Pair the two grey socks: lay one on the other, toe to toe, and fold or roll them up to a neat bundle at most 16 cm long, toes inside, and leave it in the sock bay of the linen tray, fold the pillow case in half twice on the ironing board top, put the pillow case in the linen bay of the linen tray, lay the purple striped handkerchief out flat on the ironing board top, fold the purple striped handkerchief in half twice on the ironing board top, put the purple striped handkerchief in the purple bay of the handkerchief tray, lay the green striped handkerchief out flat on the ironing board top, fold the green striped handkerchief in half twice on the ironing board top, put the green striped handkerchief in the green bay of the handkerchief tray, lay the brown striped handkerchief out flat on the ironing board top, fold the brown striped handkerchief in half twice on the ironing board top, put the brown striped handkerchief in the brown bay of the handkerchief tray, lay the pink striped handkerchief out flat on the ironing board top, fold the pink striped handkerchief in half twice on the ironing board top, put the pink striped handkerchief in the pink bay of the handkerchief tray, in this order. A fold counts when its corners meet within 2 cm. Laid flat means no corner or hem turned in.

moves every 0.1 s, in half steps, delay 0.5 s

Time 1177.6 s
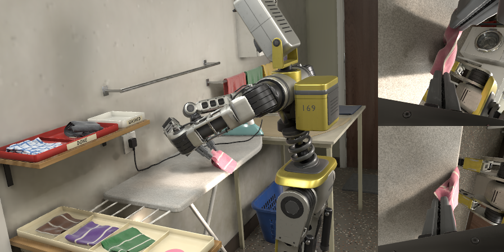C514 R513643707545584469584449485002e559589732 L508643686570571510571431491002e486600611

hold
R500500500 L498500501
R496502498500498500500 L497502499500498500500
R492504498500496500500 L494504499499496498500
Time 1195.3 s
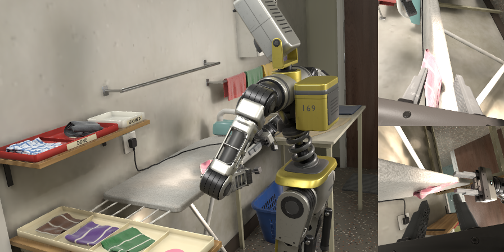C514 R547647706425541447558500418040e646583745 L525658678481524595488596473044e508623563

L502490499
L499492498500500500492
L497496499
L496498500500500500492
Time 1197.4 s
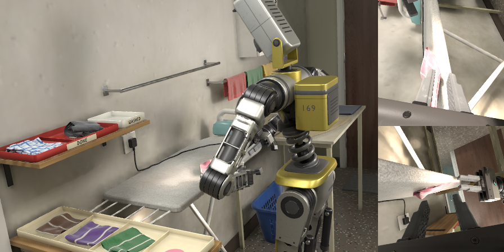C514 R547647706425541447558500418040e646583745 L526658673481524595488596473017e508621559

L505518504
L507516510
L506510517
L502506518
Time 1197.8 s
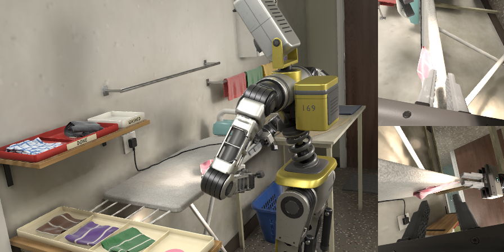C514 R547647706425541447558500418040e646583745 L527661671481524595488596473014e509621557

L502504518
L499502517
L498498518
L496498517
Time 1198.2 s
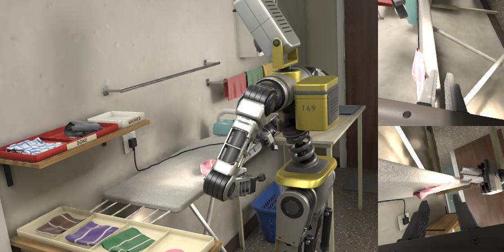C514 R547647706425541447558500418040e646583745 L528664673481524595488596473014e511624559

L498498511
L498492504
L498486501
L497484499
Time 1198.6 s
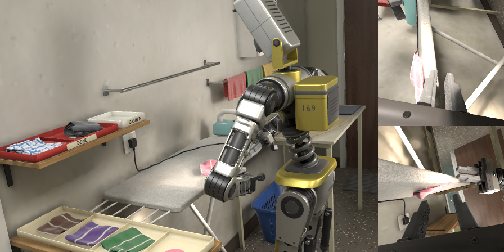C514 R547647706425541447558500418040e646583745 L528664677481524595488596473014e511625563

L497484499
L499484498
L500486500
L500492500
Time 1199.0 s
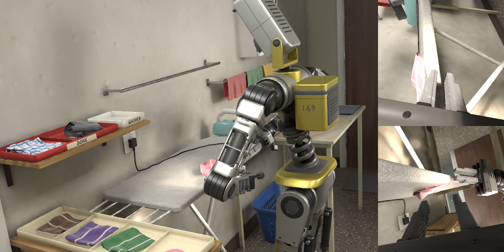C514 R547647706425541447558500418040e646583745 L527663678481524595488596473014e510625564

hold
hold
hold
hold
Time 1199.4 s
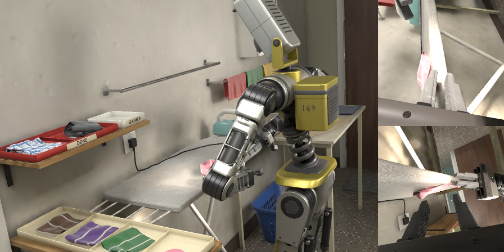C514 R547647706425541447558500418040e646583745 L527659678481524595488596473014e509624563

L498500504
L494500506
L494500506
L498500504501500502495
L499498503
L499498503
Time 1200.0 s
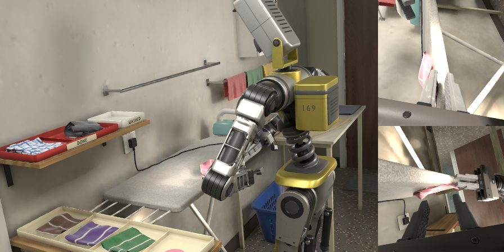C514 R547647706425541447558500418040e646583745 L527659678481524595488596473014e509624563

L498498504
L498498501
hold
L500500500497500499503
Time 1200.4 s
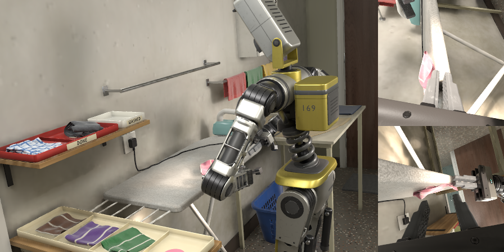C514 R547647706425541447558500418040e646583745 L526659679481524595487596474008e509625564

L500500500497500499503
L500500500500500500500
L500500500500500500497
hold
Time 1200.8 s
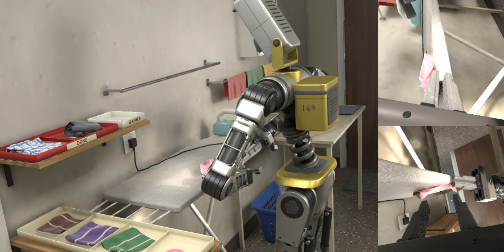C514 R547647706425541447558500418040e646583745 L526658680481524595487596474008e509625564

hold
hold
L499500498
L498500497
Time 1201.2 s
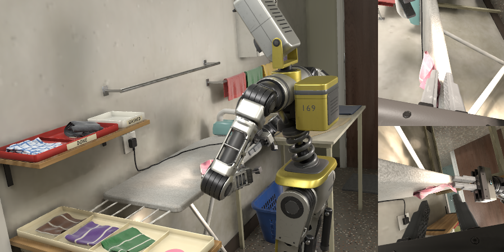C514 R547647706425541447558500418040e646583745 L526658680481525595488595473006e509624564

L495500496500500500494
hold
L500500500
L500502500500500500500
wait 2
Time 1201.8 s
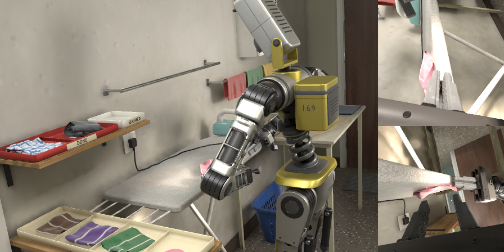C514 R547647706425541447558500418040e646583745 L526658679481525595488595473006e508624564

hold
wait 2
L502500499
L502498496
L504498495
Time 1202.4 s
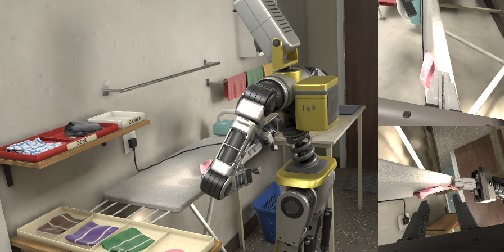C514 R547647706425541447558500418040e646583745 L525658679481524595487596473001e508624564

L507498496
L507498496
L505498497
L503500498
L503500498
L503500498
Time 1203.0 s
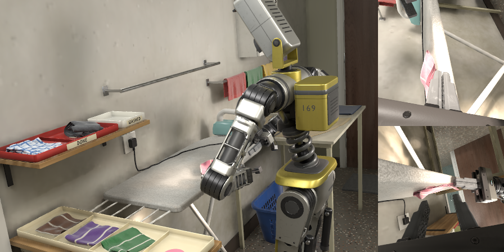C514 R547647705425541447558500418040e646583745 L526658679481525595487595473001e509624563

L503498498
hold
hold
hold
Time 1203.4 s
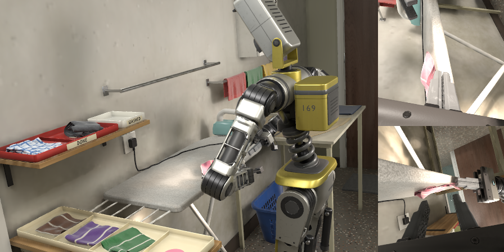C514 R547647706425541447558500418040e646583745 L527657678481525595487595473001e509624562

R492494495502500496496
R482488495505502492487
R474488493506504491500
R472490490507504488492
R470490491507504488500
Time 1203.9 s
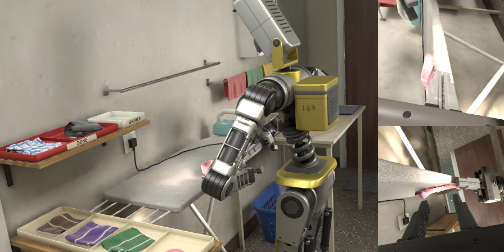C514 R547647706425541447558500418040e646583745 L528657678481524595487595473001e509624562

R471492492505506490500
R474496493505504492494
R473498491505504492500
R468500492505504490500
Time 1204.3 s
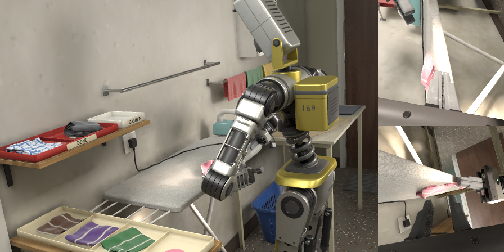C514 R543645704427547450557500418019e642582747 L528657678481524595487595473001e509624562

R464500492505504490500
R461502492506504491500
R460506493506504491496
R459508491505504492500
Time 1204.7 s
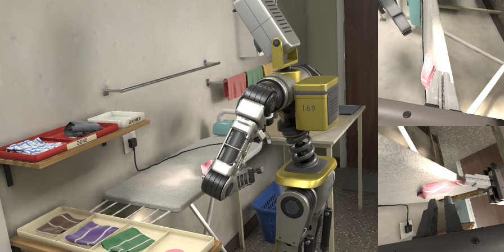C514 R537644702429554454554500416013e635582751 L527657678481524595487595473001e509624562

R461512492505504492500
R467520493505504492500
R476524496506504494500
R489524498
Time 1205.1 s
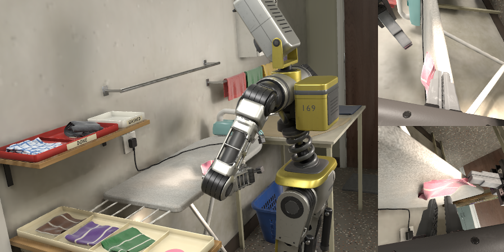C514 R529644700432561459552500415008e626587752 L528657678481524595487595473001e509624562

R497518499500500500503
R500508500500500500503
R500502500500500500497
hold
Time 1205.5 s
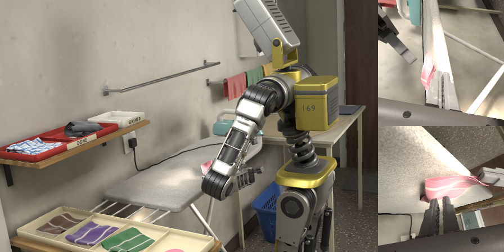C514 R521648698435566463549500413008e618594751 L527657678481524595487595473001e509624562

hold
hold
hold
hold
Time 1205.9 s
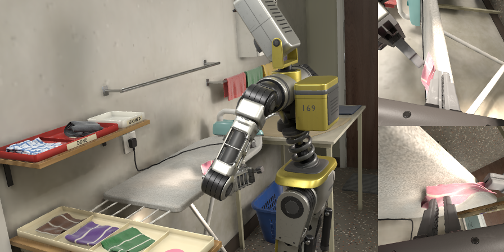C514 R520651698435567464549500413005e617595750 L528657678481524595487595473001e509624562

R500506500
R502510499
R502512499
R500512500
R500510500
R502508499499500498497
R502508499
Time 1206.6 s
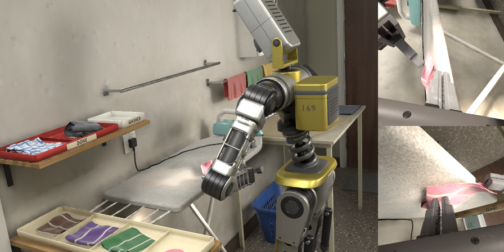C514 R520652698435567464549500413005e617596750 L527657678481524595487595473001e509624562

R500508500500500500507
R500508500
R500506500
R500500500
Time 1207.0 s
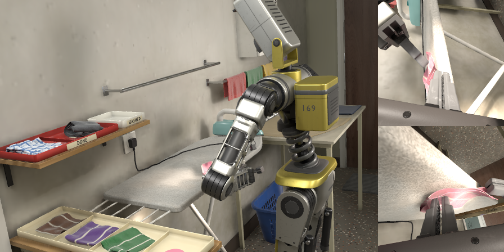C514 R520654698435567464549500413005e617596750 L528657678481524595487595473001e509624562

R500498500
R500498500
hold
hold
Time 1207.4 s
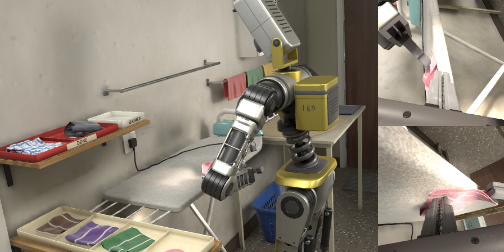C514 R520655698435567463549500413004e617597750 L528657678481524595487595473001e509624562

hold
hold
R500498500
R500500500
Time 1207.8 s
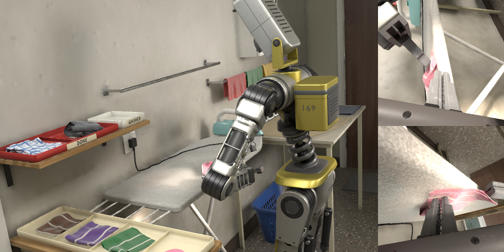C514 R520655698435567463549500413004e617597750 L528657678481524595487595473001e509624562

R500502500
R500504500
R500504500
R500504500
R500504500
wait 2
